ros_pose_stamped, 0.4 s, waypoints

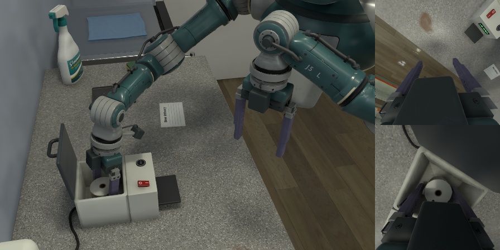R 450 -305 951, 17 -6 -98, -35 -94 0, 72. L 295 -2 1156, 0 0 -100, 0 -100 0, 80. Camera 838 197 1647, -64 -44 -63, -56 83 0
right_pose: {position: {x: 0.4501, y: -0.3053, z: 0.9513}, orientation: {x: 0.980, y: -0.175, z: 0.089, w: 0.017}}
right_gripper: {position: 0.0715}
left_pose: {position: {x: 0.2950, y: -0.0021, z: 1.1563}, orientation: {x: -1.000, y: 0.000, z: 0.000, w: 0.000}}
left_gripper: {position: 0.0800}

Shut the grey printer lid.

right_pose: {position: {x: 0.4501, y: -0.3053, z: 0.9844}, orientation: {x: 0.980, y: -0.175, z: 0.088, w: 0.017}}
left_pose: {position: {x: 0.2954, y: -0.0022, z: 1.1564}, orientation: {x: -1.000, y: 0.000, z: 0.000, w: 0.000}}
